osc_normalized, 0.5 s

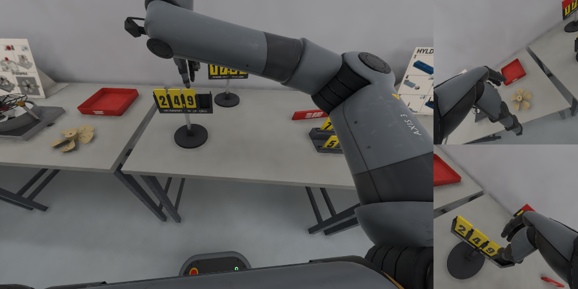R 600 50 254, 3 -3 -100, 100 -6 3, 25, tips 16 26 124, 25 67 124, 6 68 125, -13 40 67. L 470 522 372, 0 0 -100, -100 0 0, 96, tips 17 13 122, 29 -106 123, 6 -107 125, -18 -107 121. Base. Camera 129 -6 459, 67 -5 -74, -8 -100 0

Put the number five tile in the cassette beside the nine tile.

[-0.075, -0.480, 0.133, 0.034, 0.038, -0.100, 0.47, 0.000, 0.000, 0.000, 0.000, 0.000, 0.000, 0.000, 0.000, 0.000, 0.000, 0.000, 0.000, 0.000, 0.000, 0.000, 0.000, 0.000, 0.000, -1.00, 0.000, 0.000, 0.000, 0.000, 0.000, 0.000, 0.000, 0.000, 0.000, 0.000, 0.000, 0.000, 0.000, 0.000, 0.000]
